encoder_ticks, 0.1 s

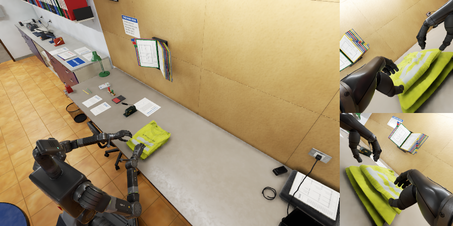R joints 20 24 -34 108 -4 -39 33, 550 -90 105, 58 18 -79, 75 25 61, 45, tips 15 17 125, 21 77 126, 4 77 125, -12 77 122, -28 79 109. L joints 48 38 -61 90 41 -14 15, 597 76 111, 47 -38 -80, -61 52 -60, 44, tips 15 -17 124, 21 -76 126, 4 -76 125, -12 -77 122, -28 -78 109. Torso joints 279. Base. Camera -72 -828 1359, 62 40 -68, 50 -87 -6
2275,2322,1664,3279,2007,1606,2427,45,15,17,125,21,77,126,4,77,125,-12,77,122,-28,79,109,2593,2482,1356,3076,2520,1884,2214,44,15,-17,124,21,-76,126,4,-76,125,-12,-77,122,-28,-78,109,279,0,0,2048

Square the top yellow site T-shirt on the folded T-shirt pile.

2159,2197,1741,3257,1758,1705,2488,45,14,17,125,21,76,126,4,77,125,-12,77,122,-28,79,109,2411,2409,1538,3086,2342,1935,2229,44,15,-18,124,21,-76,126,4,-76,125,-12,-77,122,-28,-79,109,280,0,0,2048
